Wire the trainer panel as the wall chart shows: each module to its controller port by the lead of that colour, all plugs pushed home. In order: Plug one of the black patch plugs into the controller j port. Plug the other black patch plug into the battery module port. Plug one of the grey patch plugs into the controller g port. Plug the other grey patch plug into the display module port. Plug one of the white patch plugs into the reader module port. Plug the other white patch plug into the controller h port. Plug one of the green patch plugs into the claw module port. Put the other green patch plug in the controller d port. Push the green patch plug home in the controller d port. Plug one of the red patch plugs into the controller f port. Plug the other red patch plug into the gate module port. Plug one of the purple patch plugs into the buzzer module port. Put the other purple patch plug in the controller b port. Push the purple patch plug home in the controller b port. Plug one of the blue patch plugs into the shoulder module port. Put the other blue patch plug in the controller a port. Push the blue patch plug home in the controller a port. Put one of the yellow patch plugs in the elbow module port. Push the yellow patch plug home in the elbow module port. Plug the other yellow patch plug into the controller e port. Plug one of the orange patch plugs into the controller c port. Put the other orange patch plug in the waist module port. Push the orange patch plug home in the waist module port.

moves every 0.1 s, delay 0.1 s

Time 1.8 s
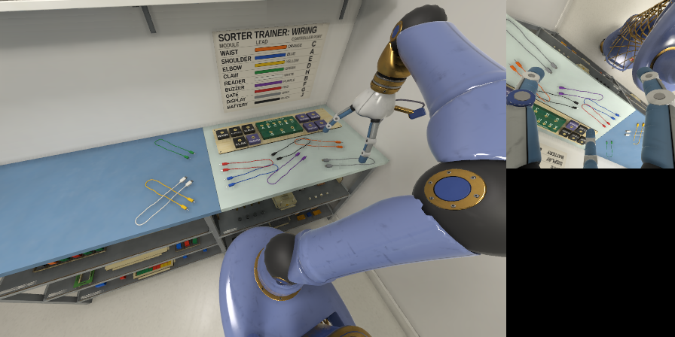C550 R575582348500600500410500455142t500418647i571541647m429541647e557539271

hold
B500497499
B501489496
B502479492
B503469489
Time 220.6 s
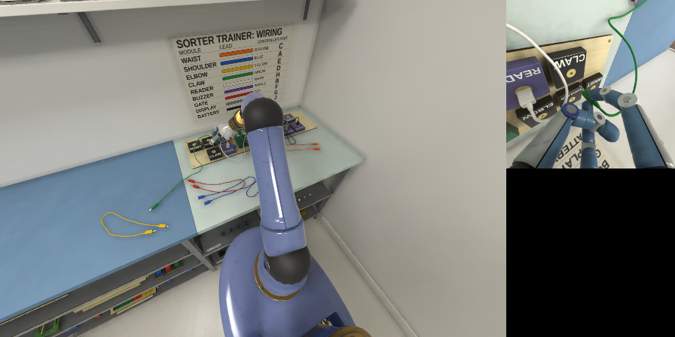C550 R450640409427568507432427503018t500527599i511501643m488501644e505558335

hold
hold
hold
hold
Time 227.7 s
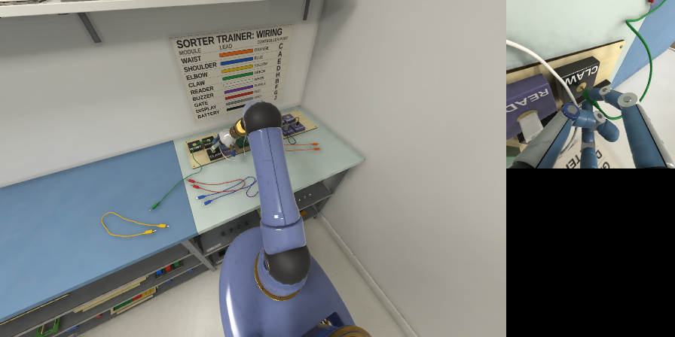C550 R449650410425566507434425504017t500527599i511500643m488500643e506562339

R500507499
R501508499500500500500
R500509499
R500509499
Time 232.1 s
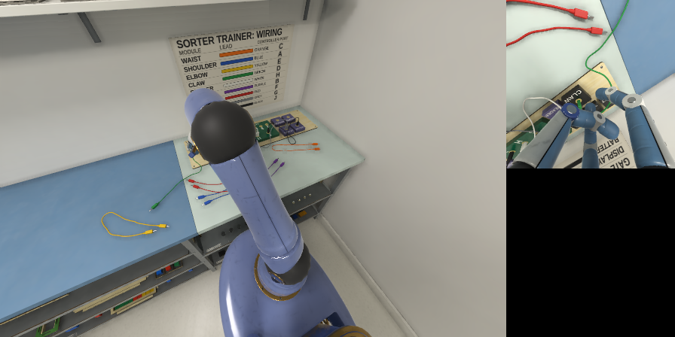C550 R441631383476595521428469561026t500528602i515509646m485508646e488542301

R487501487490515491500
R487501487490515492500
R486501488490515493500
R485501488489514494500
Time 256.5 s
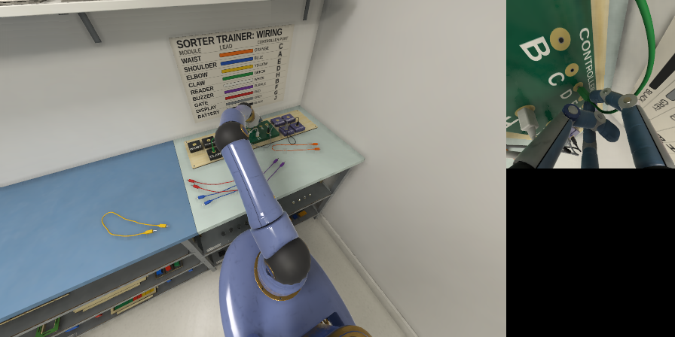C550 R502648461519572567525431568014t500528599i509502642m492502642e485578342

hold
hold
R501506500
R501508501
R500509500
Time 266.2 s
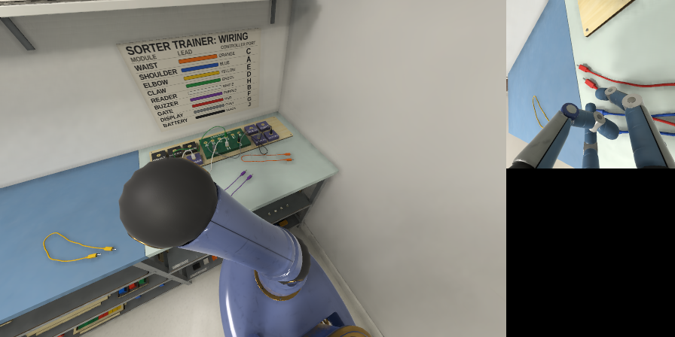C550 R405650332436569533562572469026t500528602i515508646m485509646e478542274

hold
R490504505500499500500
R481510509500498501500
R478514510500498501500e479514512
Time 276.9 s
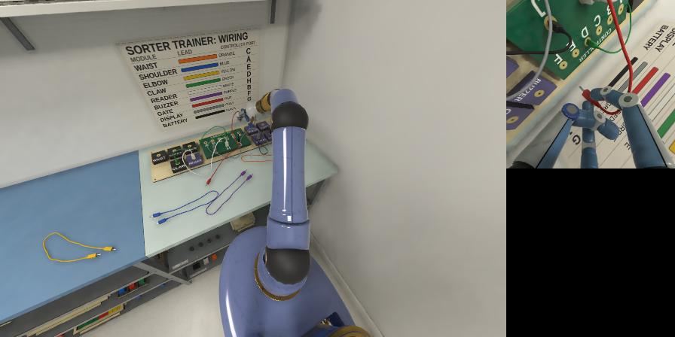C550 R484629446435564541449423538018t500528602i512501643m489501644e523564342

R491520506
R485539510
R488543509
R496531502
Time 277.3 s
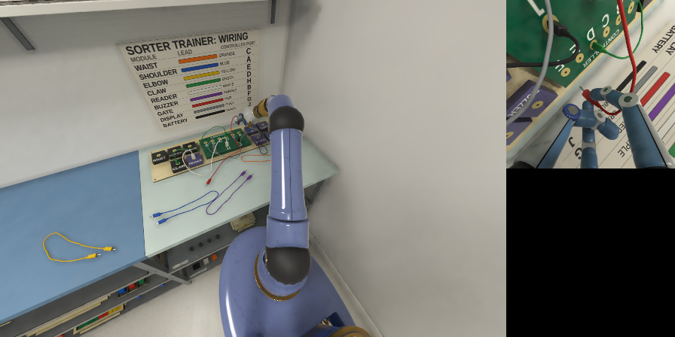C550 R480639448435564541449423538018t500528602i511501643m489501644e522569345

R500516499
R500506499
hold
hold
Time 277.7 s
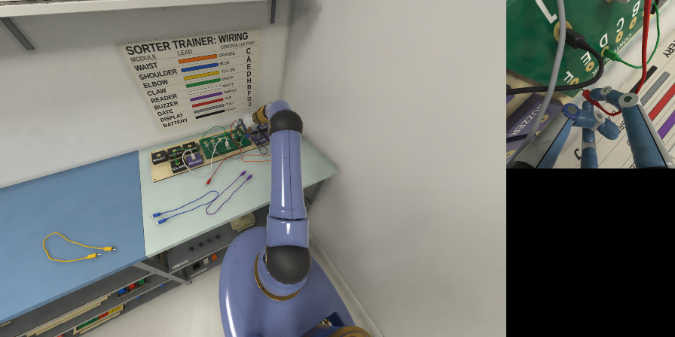C550 R479645448435564542449423538018t500528602i511501643m489501644e522573348

Ri488498496m513498495
Ri485497492m515497492
Rt500500498
Rt500499497
hold
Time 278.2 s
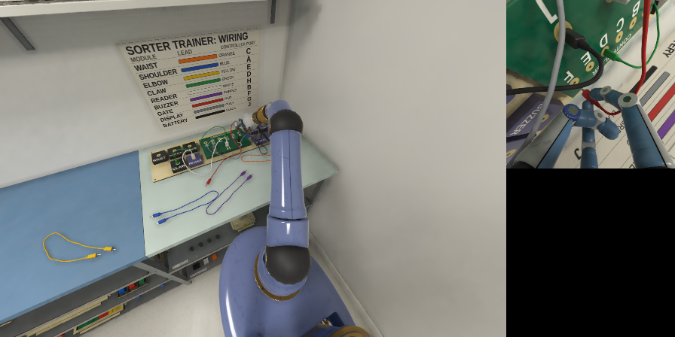C550 R479645448435564542449423538018t500528602i511501643m489501644e522573348

hold
hold
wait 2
R500503500501500501500
R500505500502500502500
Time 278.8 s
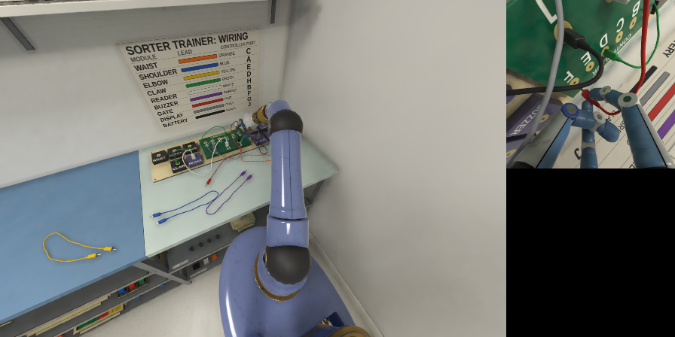C550 R479645448435564542449423538017t500527599i511500643m489500644e522573348

R501504500502500501500
hold
hold
R500501500500500501500
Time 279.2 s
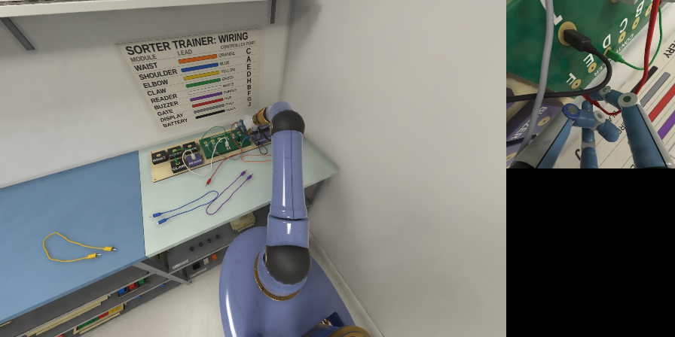C550 R480647448434562543450422536017t500527599i511500643m489500644e524573348

R500502500501500501500
hold
R501501499
R500502500
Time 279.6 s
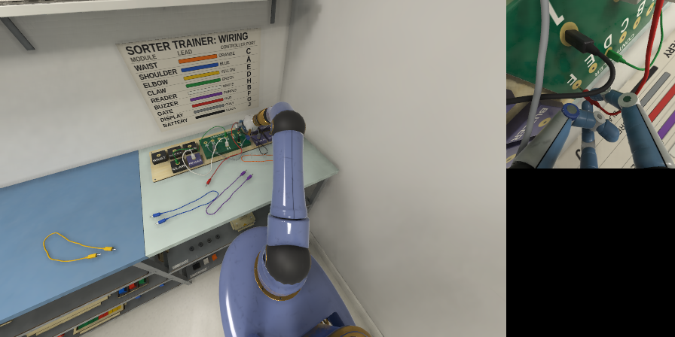C550 R480647448434561544450421536017t500527599i511500643m489500644e524573348

R500503500
R500504500
R501504500
R501503500
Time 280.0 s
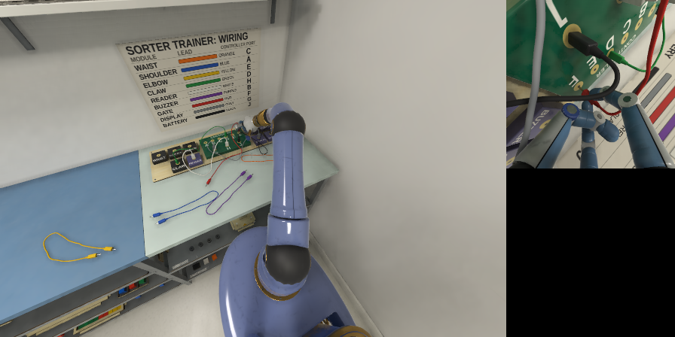C550 R480648448434561544450421535017t500527599i511500643m489500644e525574348

hold
hold
hold
Rm515497492
Rt500501501
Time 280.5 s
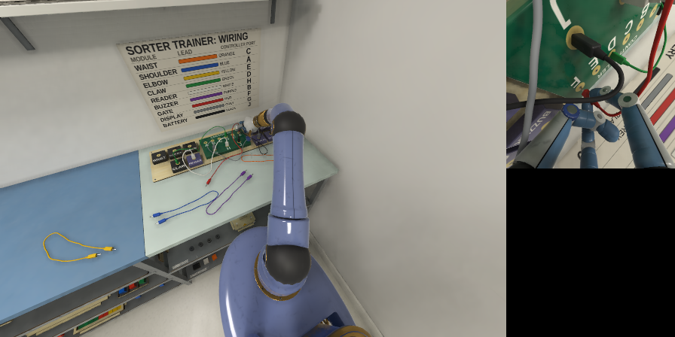C550 R480649448434561544450421536017t500527599i511500643m489500644e525574349

hold
Rt500501502i485498492
Rt500500502
hold
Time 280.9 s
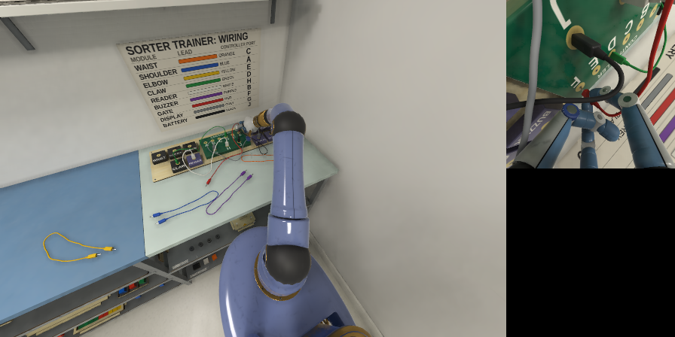C550 R480649448434561544450421536018t500528600i511500643m489500644e525574349

Rt500499499
hold
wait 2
R500503500
R500506501
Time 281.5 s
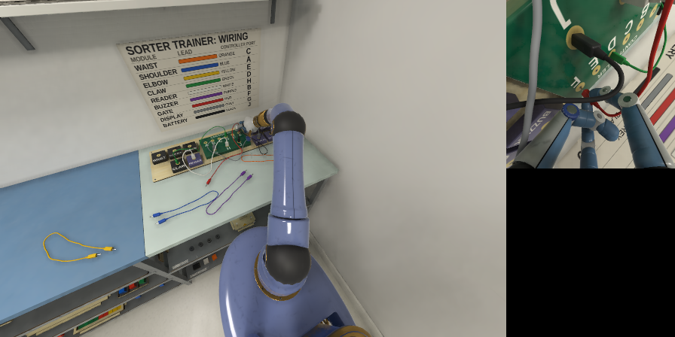C550 R480649448434561544450421536017t500527600i511500643m489500644e525574349

R500507500
R500507500
R501508499
R501509499
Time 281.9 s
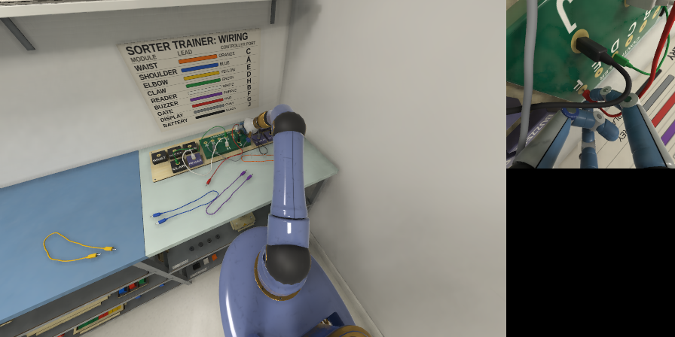C550 R480651448434561544450421535017t500527600i511501643m489501644e525575349

R501510499
R500511500e496505503
Re496504502
hold
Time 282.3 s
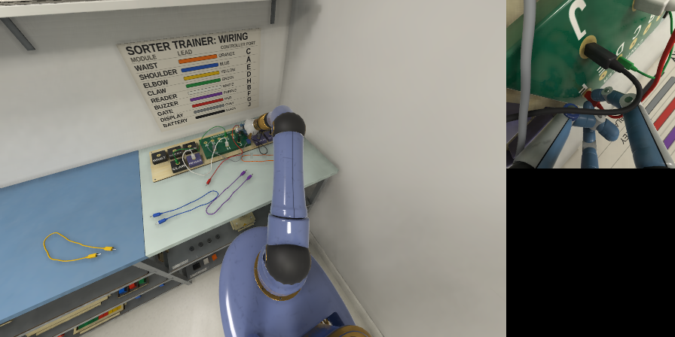C550 R480653448434561544451421535018t500527600i511503643m489503644e525576350

hold
hold
R499500501
R499497502
R499497502
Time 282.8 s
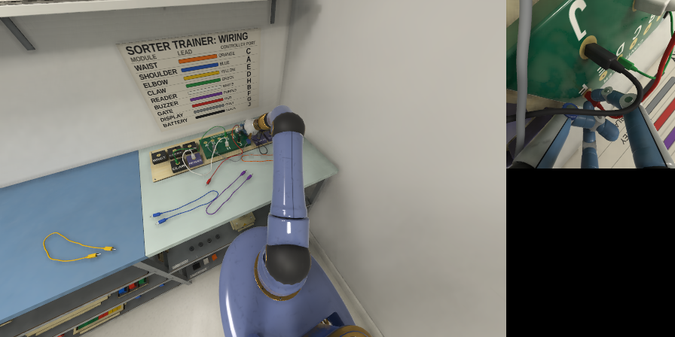C550 R480652448434561544450421535018t500527600i511503643m489503644e525575350

hold
hold
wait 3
R501499501
hold
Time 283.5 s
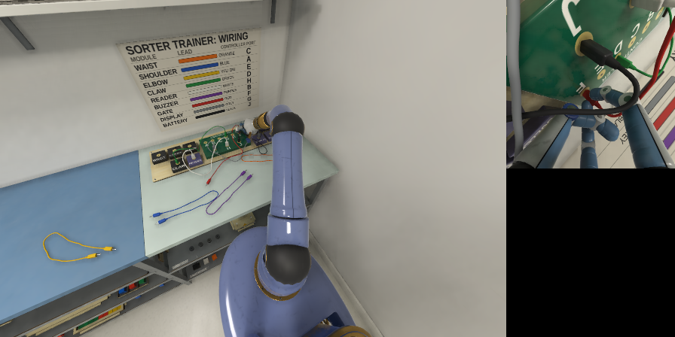C550 R480652448434561544450421536017t500527600i512500643m489500644e524575349

hold
hold
Rt500501501i506504499m494504499
hold
Rt500500499i506504499m494504499
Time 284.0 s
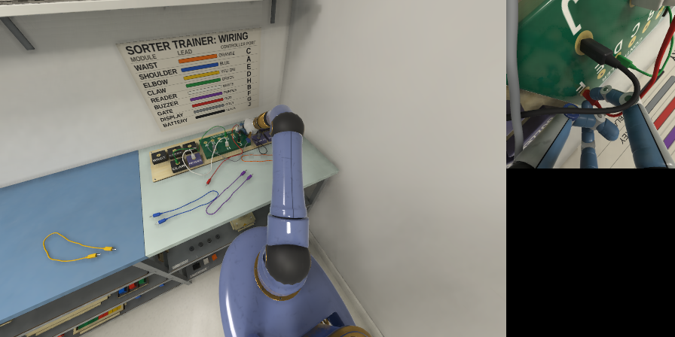C550 R480652448434561544450421536020t500528601i514501642m488501643e524575349

Ri506504499m493504500
Ri503504501m497503501
Ri499503503m500503503
Ri494501502m504502502
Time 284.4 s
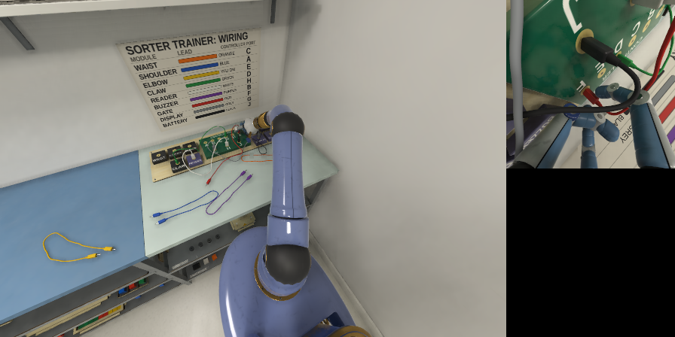C550 R480652448434561544450421536029t500527599i520506642m482505643e524575349

Rt500500501i494500502m504502502
Ri497501502m502502502
Rt500501502
Rt500501502i498502502
Rt500501502i497502502
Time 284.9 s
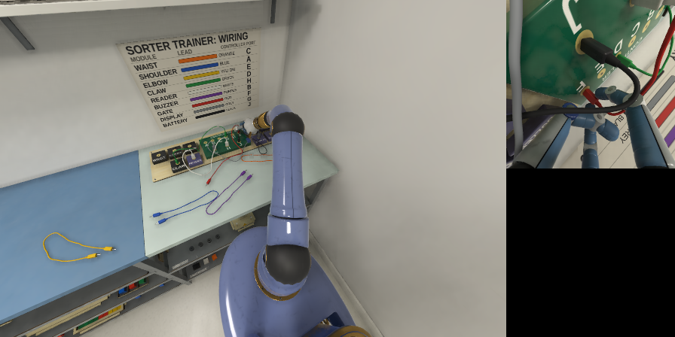C550 R480652448434561544450421536026t500528600i516508646m484508646e524575349

R502499499i496502502
R508492493
R514482485i497500499
R517471475499501499500i500499498
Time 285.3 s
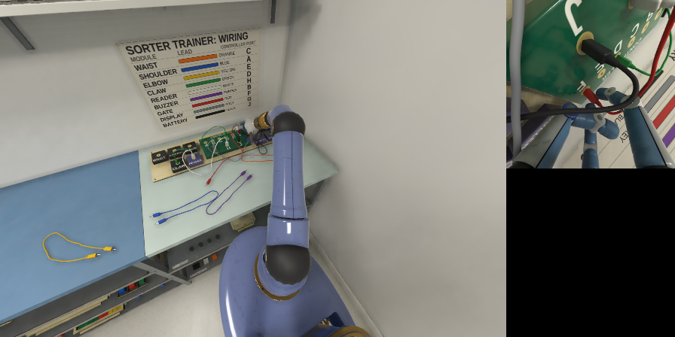C550 R482650447434561544450421536027t500529602i514510648m484509647e525574348

R514465468497502497500i502498498
R506469467494505493500
R499477470491509490500i502500500
R493485475490511488500
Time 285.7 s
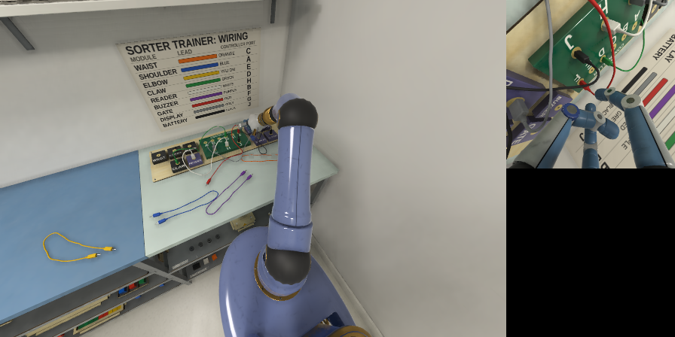C550 R487638436439565544449424540026t500529602i514508646m484509647e525558337

R491490479489511488500
R490492481488511488500
R489493482488511488500
R488493482488512489500
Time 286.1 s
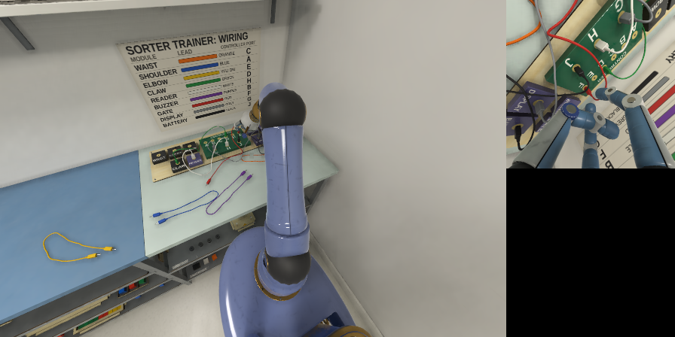C550 R484634426457580542445440559026t500529602i515509646m485509647e513549326

R489495482487512489500
R488495483487512490500
R487496484487512490500
R486497484486511491500
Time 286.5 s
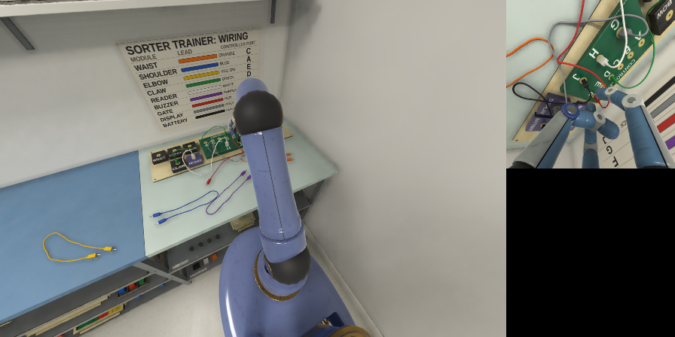C550 R480631418476592532450460577027t500529602i515509646m485509647e501548322

R486499483485511492500
R487499483485511492500
R486498483485511493500
R486499482485512494500
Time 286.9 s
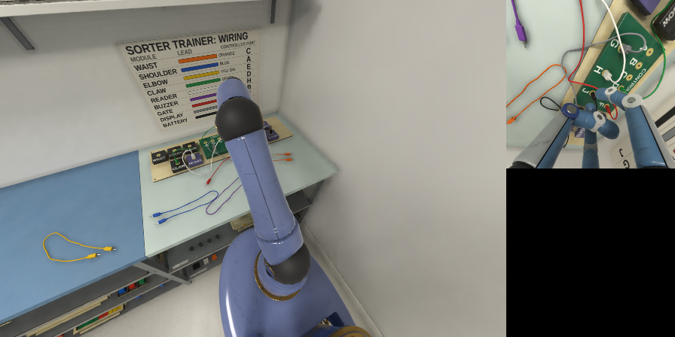C550 R475631411491598516460482590026t500529603i515509646m485509647e493551322

R487500483485512494500
R486500483485511495500
R486500484484511496500
R487502483484511497500
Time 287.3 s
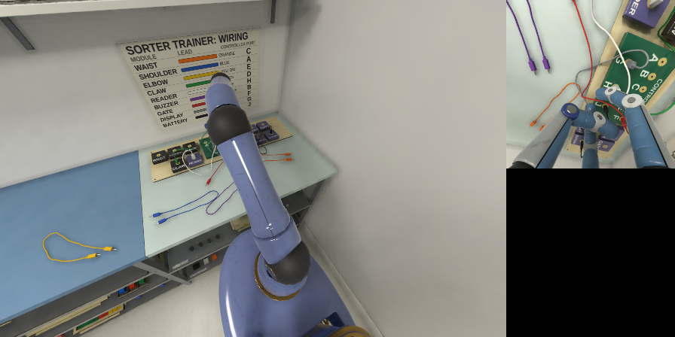C550 R470630403500600495475504597027t500529602i515509646m485509647e487558327

R487504484484511497500
R486505484484511498500
R487507485484511499500
R488508485484511500500
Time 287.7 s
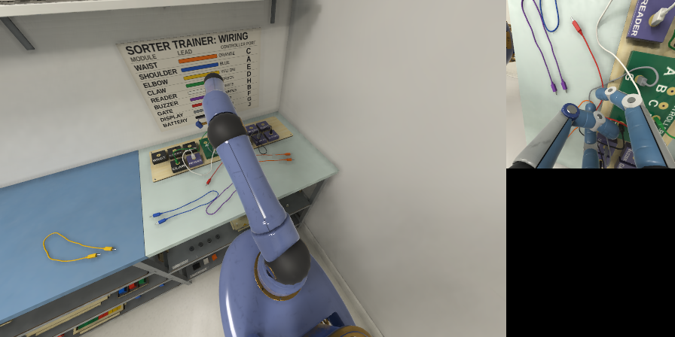C550 R464631396502596473492527596026t500529603i515509646m485509647e485567334

R489508484484512501500
R489508484484512501500
R489509485484511502500
R490510485484511503500
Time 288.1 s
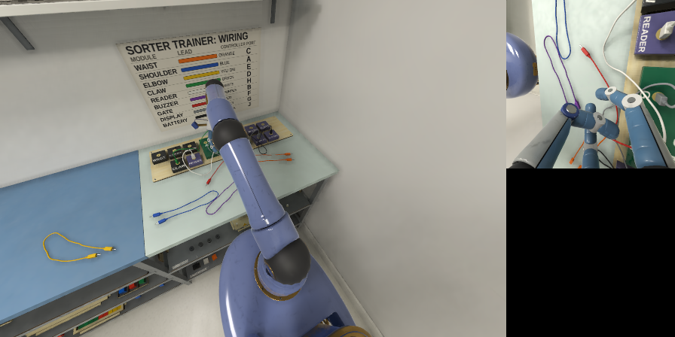C550 R459635389496588452507548588027t500529602i515509646m485509647e485576340

R491512485484511503500
R489517483484512504500
R488522483486511504500
R491525486491507503500e495507501
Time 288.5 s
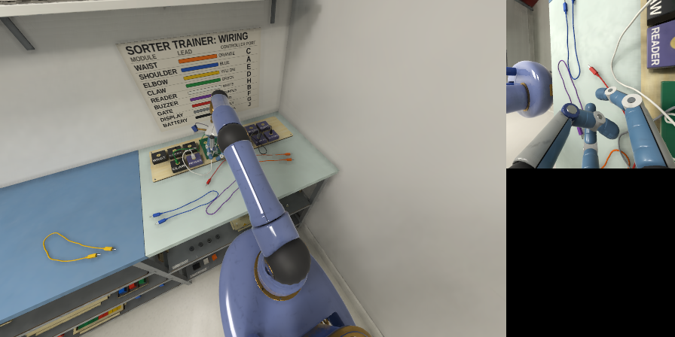C550 R454640382484574435518567572027t500529602i515509646m485509647e486582344

R495524491496503502500
R498516495498501501500
hold
hold
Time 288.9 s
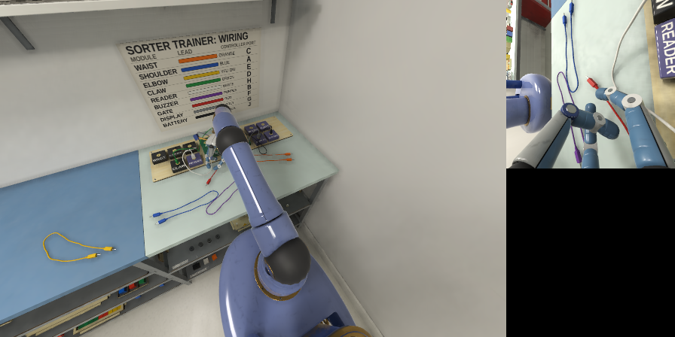C550 R452649377477567430520574564027t500529602i515509646m485509647e485584345

hold
hold
Ri499499500m502499500
hold
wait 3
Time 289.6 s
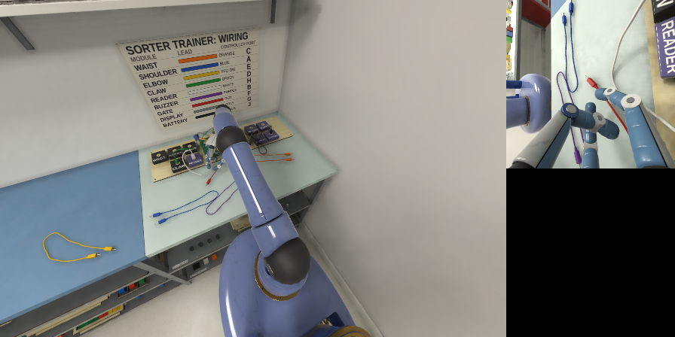C550 R452649377477567430521574564025t500529602i514508646m486508647e485584345

hold
hold
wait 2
R497507492501500500500
R494513484
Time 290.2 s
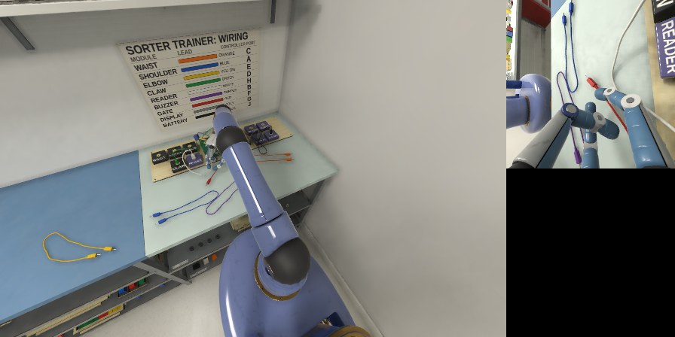C550 R452649377477568430521574564024t500529602i514508646m486508647e485584344

R493516478501500499500
R494515479502500499500
R495514484
R496512491
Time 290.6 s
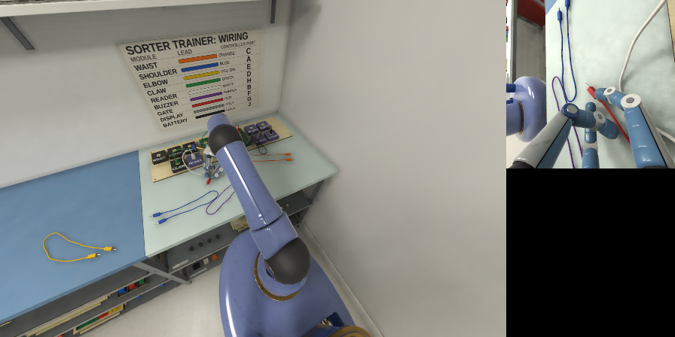C550 R449656368477569431521572566024t500529602i514508646m486508647e481579340

R498510497
R499506499
R500503500
Ri499502501m500503501
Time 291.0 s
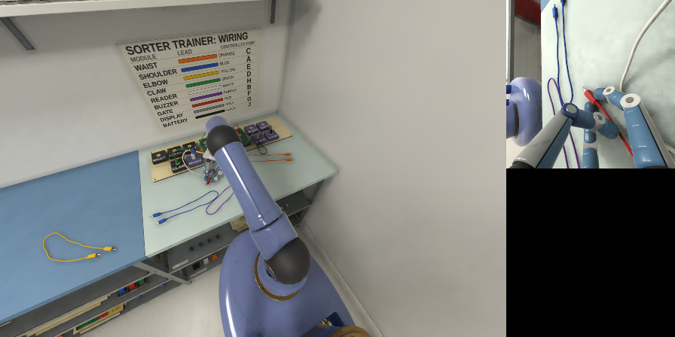C550 R448660367477569431521572566023t500529603i514506646m487506646e480579339

Ri499505502m500505502
Ri499507503m500508503
Ri490500499m510500499
Ri486495492m514495492
Rt500499498i487495492m513495492
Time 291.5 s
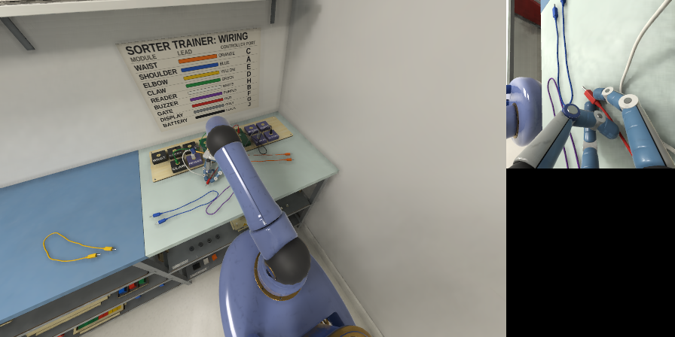C550 R448659367477569432521572566021t500529603i512506647m488506647e480579339

Rt500499497i489498493m511498493
Ri489500495m511500495
hold
hold
hold
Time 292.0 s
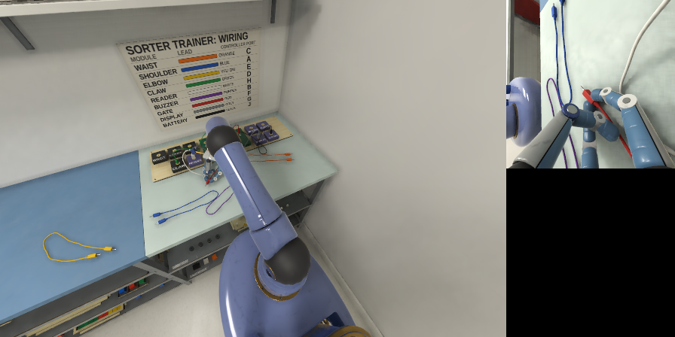C550 R448660367478569431521572566017t500528600i510503645m489503645e480579339

hold
hold
Rt500501502i486495492m514495492
Rt500500499
hold
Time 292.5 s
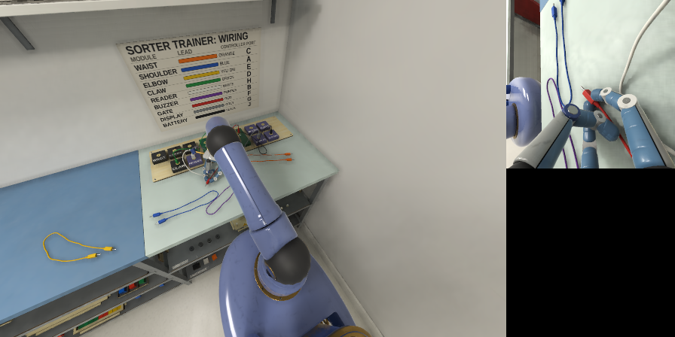C550 R448660367477569431521572566017t500528601i510502645m489502645e480579339

Rm514497493
Ri486498493m514498493
Rt500500501
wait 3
R503487499
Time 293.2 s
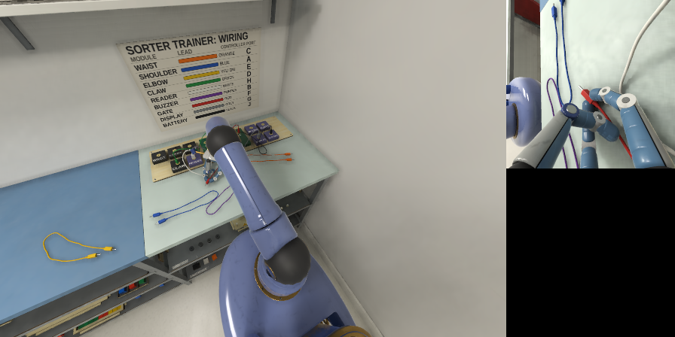C550 R448660367477569431521572566017t500528600i510501644m489501644e480579339

R507473499
R516461500
R524457503501500499500
R532457504503500499500
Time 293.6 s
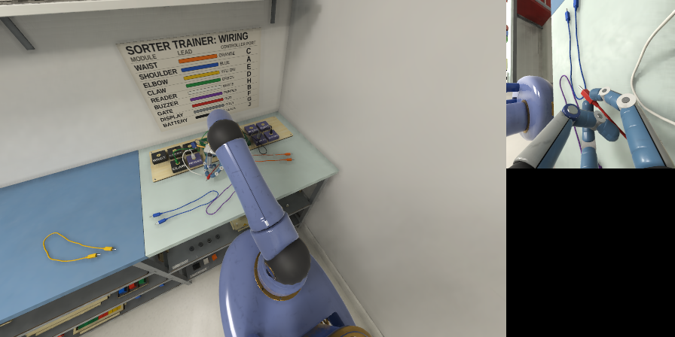C550 R453648367477570432521572566016t500528600i510501644m489501644e482573337

R536460504505499498500
R539465506508498497500
R541470508512497495500e512474482
R545474511514497495500e512474480
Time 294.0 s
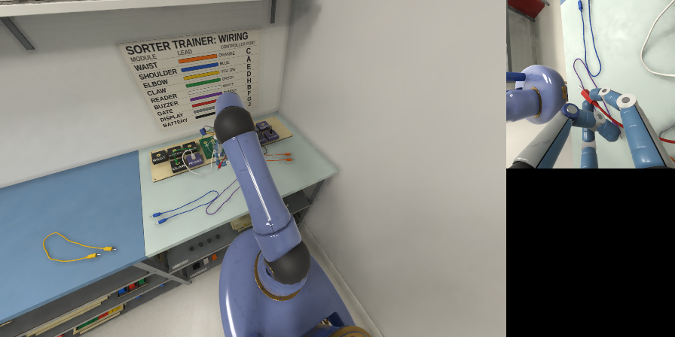C550 R468632370480577439523564573017t500528600i510501644m489501644e490561331

R547476513516497495500e514476481
R549479515516497494500
R550483515517497494500
R551486515517497495500
